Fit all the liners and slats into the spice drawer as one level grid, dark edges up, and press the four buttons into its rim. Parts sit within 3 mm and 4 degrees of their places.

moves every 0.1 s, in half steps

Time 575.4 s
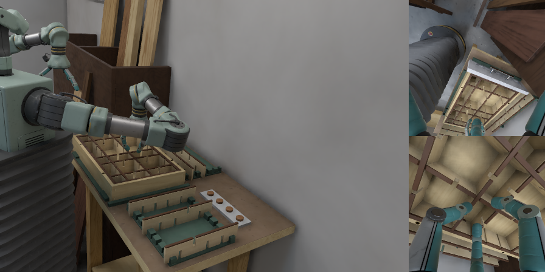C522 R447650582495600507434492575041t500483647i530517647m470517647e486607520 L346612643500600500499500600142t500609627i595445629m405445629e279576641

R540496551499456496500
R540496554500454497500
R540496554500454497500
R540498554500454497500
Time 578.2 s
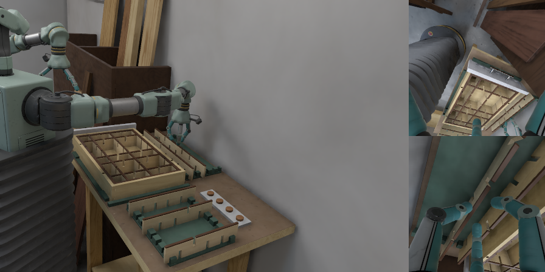C522 R486656630496600497418495444041t500483647i530517647m470517647e467594564 L346612643500600500499500600142t500609627i595445629m405445629e279576641

Ri492495500m508495500
hold
hold
hold
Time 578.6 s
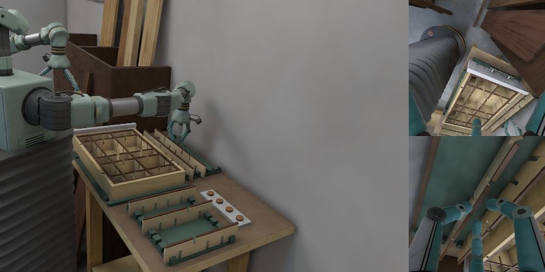C522 R486656630496600497418495444029t500483647i522512647m478513647e467594564 L346612643500600500499500600142t500609627i595445629m405445629e279576641

hold
Ri499500500
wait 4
R497498494
hold
R499498493
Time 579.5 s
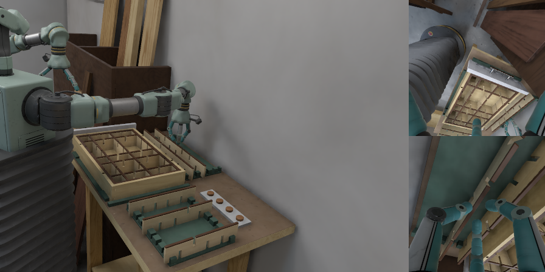C522 R486656630496600497417495444028t500483647i521512647m478512646e467594564 L346612643500600500499500600142t500609627i595445629m405445629e279576641

hold
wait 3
R496498496
R496502496
R496504496
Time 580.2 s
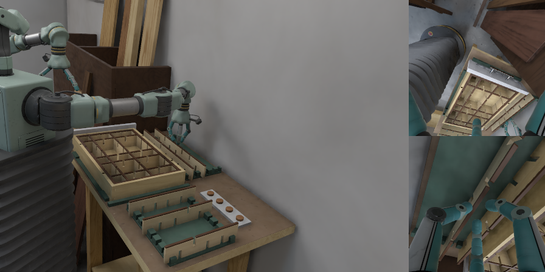C522 R486657630496600497418495444028t500483647i521512647m478512647e467595563 L346612643500600500499500600142t500609627i595445629m405445629e279576641

R497508494
R497510494
R497512492
R497512494
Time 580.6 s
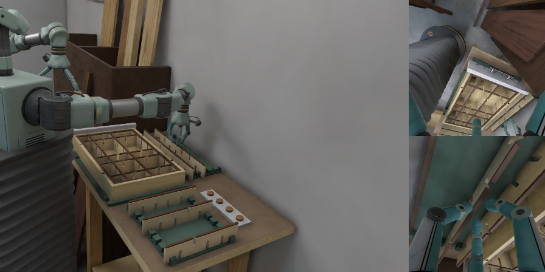C522 R486658629496600497418495444028t500483647i521512647m478512646e467596563 L346612643500600500499500600142t500609627i595445629m405445629e279576641

R497512494
R497512497
R497512497
R497510497
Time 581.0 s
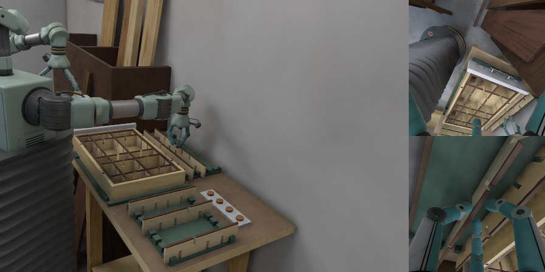C522 R486661629496600497418495444028t500483647i521512647m478512646e467597563 L346612643500600500499500600142t500609627i595445629m405445629e279576641

R500508497
R501504499
hold
hold
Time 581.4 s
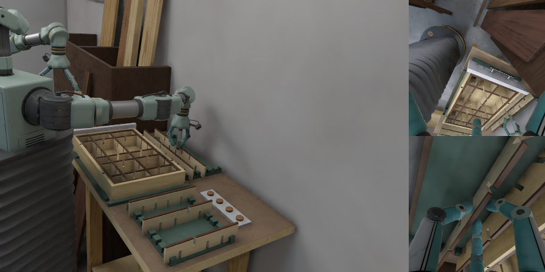C522 R486663629496600497417495444028t500483647i521512647m478512647e467598564 L346612643500600500499500600142t500609627i595445629m405445629e279576641

hold
Rt500505500
Rt500517495
Rt500517494
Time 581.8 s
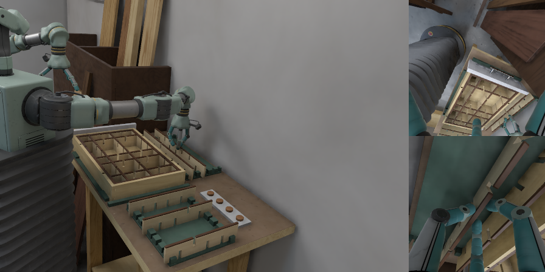C522 R486663629496600497418495444023t500492645i521513647m478513647e467598564 L346612643500600500499500600142t500609627i595445629m405445629e279576641

Rt500513495
Rt500516492i500498499
Rt500518491i500496499m501495500
Rt500518490i501493498m501493499
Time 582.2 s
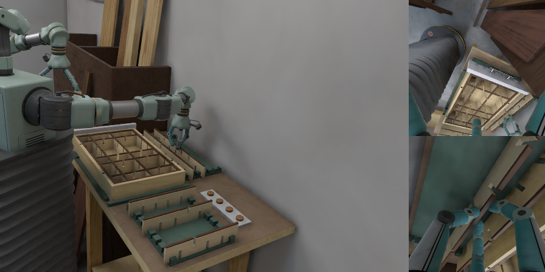C522 R487663630496600497418495444022t500497644i521516647m478516647e467598564 L346612643500600500499500600142t500609627i595445629m405445629e279576641

R496496496t500519488i501490497m501489498
Rt500520486i500486496m502486497
Rt500521484i499485496m502484496
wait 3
R496496496499500501500t500505495i499494501m500494499
R497498497499500504500t500506494i499491501m500492499
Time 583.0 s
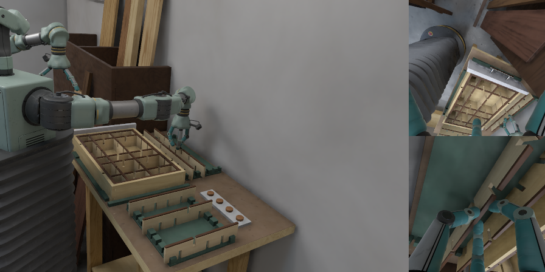C522 R487663630495600497418494444022t500496644i522515647m478515647e467598564 L346612643500600500499500600142t500609627i595445629m405445629e279576641

R499498499496500507500t500508492i499488500m500489498
R501500499494500508500t500512492i498486499m501487498
R501498499493500510500t500515491i498486497m501486497
R501492499494500508500i498486496m502486497
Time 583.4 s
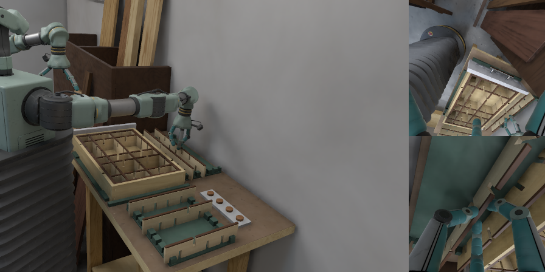C522 R487663630490599493418488444021t500494644i521512648m478513647e461598570 L346612643500600500499500600142t500609627i595445629m405445629e279576641

R499488496
R497484494e468498527
R496480493
R496480490
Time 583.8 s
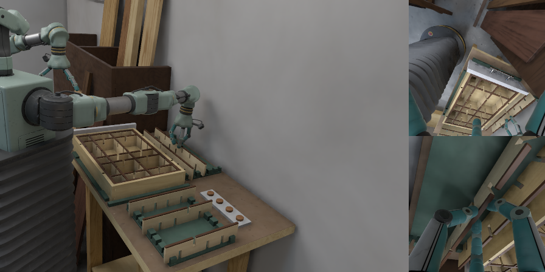C522 R487661631488599492418486444021t500494644i521512648m478512647e453598577 L346612643500600500499500600142t500609627i595445629m405445629e279576641

R496478490
R496478490
R494478492
R494480492e489496509
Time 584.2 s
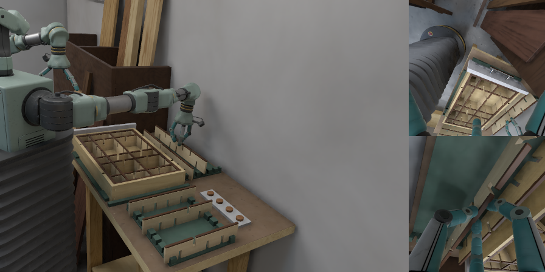C522 R488658631488599492418486444021t500494644i521512648m478512647e453596577 L346612643500600500499500600142t500609627i595445629m405445629e279576641

R494482492
R494484492
R493486490
R493488490
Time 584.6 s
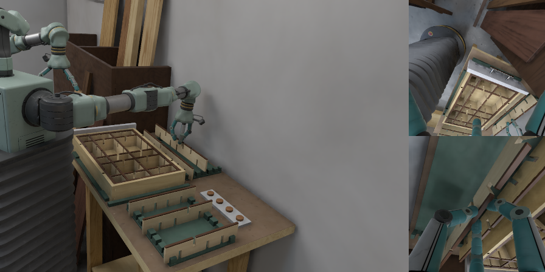C522 R488656631488599492418486444021t500494644i522512648m478512647e452595578 L346612643500600500499500600142t500609627i595445629m405445629e279576641

hold
hold
hold
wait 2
R493486490501500499500e524492482
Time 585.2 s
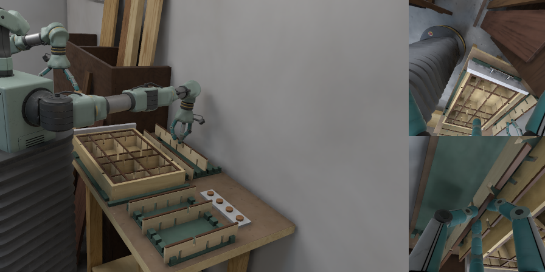C522 R488656631488599492418486444021t500494644i522512648m478512647e453595578 L346612643500600500499500600142t500609627i595445629m405445629e279576641

R491476489
R490458484503502497500
R486448480504502499500
R477434475504498499500
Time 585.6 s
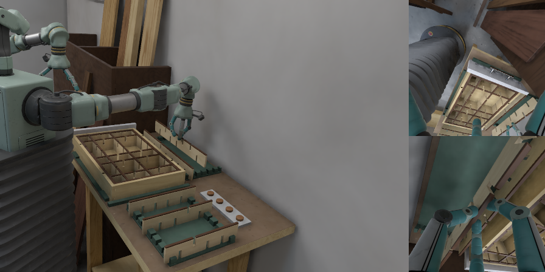C522 R487651630490599493418488445021t500494644i521512648m478512647e462591569 L346612643500600500499500600142t500609627i595445629m405445629e279576641

R467428470503492500500
R457440466501482499500e534460455
R455462463500474500500
R452482463500466500500
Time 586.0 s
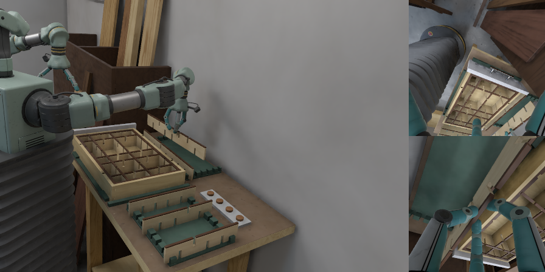C522 R480641624492599494424490436021t500494644i521512648m478512647e470584559 L346612643500600500500500600142t500609627i595445629m405445629e279576641

R453490465499464501500
R455492469499462501500
R458496472499462501500
R460496477500462500500
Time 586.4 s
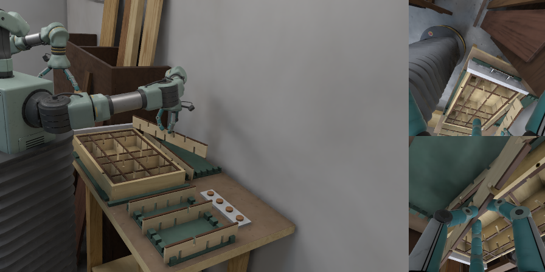C522 R473640620493599492440489421021t500494644i522512648m478512647e473583554 L346612643500600500500500600142t500609627i595445629m405445629e279576641

R465496482501462501500
R469496483501462501500
R475498483501462501500
R477498483500462500500
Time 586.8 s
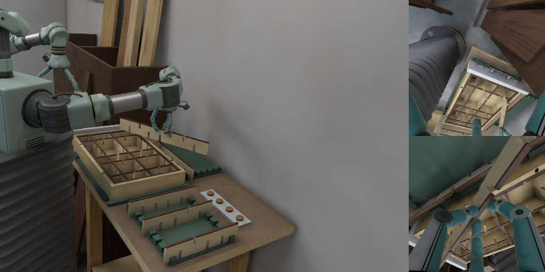C522 R468640617495599491459489409021t500494644i521512648m478512647e474582552 L346612643500600500499500600142t500609627i595445629m405445629e279576641

R477498483500464500500
R477498483500464500500
R477498483500464500500
R476496484500462500500
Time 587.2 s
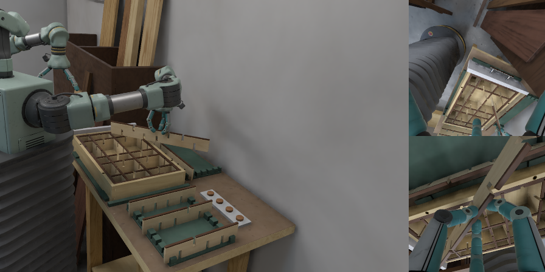C522 R465641615497599490479489403021t500494644i521512648m478512647e475581550 L346612643500600500499500600142t500609627i595445629m405445629e279576641

R476496484500462500500
R475496486500462500500
R476498484500462500500
R479498484500462500500
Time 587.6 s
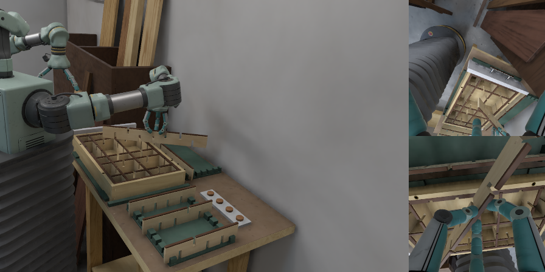C522 R461641613499599489502489401021t500494644i522512648m478512647e475580549 L346612643500600500499500600142t500609627i595445629m405445629e279576641

R480498483500462500500
R482498484500464500500
R482498484500464500500
R483498486500464500500
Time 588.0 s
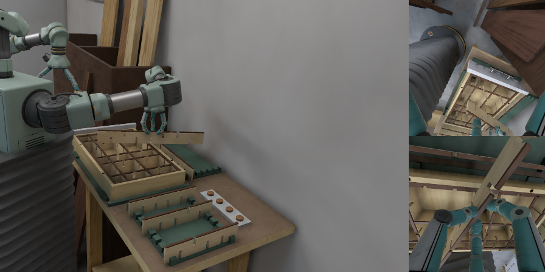C522 R458641610502599490523489403021t500494644i521512648m478512647e476579548 L346612643500600500499500600142t500609627i595445629m405445629e279576641

R484496487500462500500
R487496490500462500500
R489494492500462500500
R489496492500462500500
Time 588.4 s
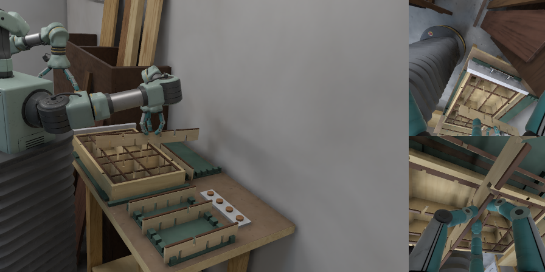C522 R456641609504599490544489411021t500494644i521512648m478512647e476577548 L346612643500600500499500600142t500609627i595445629m405445629e279576641

R487496490501464501500
R491498492501476501500
hold
R500496497500496500500
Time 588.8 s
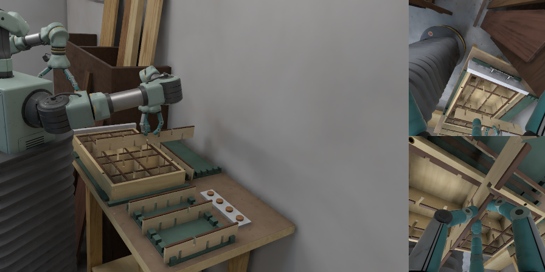C522 R455641608505600491556490418021t500494644i522512648m478512647e476577547 L346612643500600500499500600142t500609627i595445629m405445629e279576641

R499496499
hold
R497496497500498500500
R496496496500488500500
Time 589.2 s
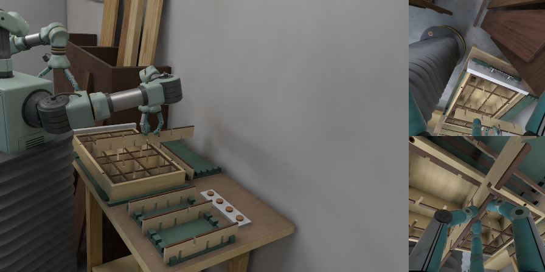C522 R455641608505599491557490418021t500494644i521512648m478512647e476577547 L346612643500600500499500600142t500609627i595445629m405445629e279576641

R493496493500476500500
R491496492500468500500
R489498489500464500500
R487498490500462500500
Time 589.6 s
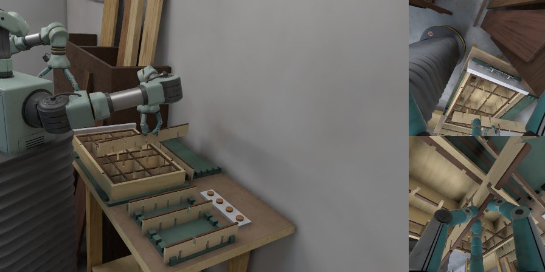C522 R453641607506599492571490430021t500494644i521512648m478512647e476576546 L346612643500600500499500600142t500609627i595445629m405445629e279576641

R487498490501462499500
R489496492501462499500
R490496490500464500500
R489496492500464500500
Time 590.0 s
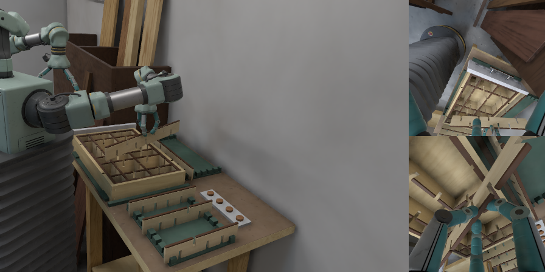C522 R452641606508599494584490447021t500494644i521512648m478512647e476575546 L346612643500600500499500600142t500609627i595445629m405445629e279576641

R489496492500462500500
R489496494500462500500
R490498493499462499500
R490498493499464499500
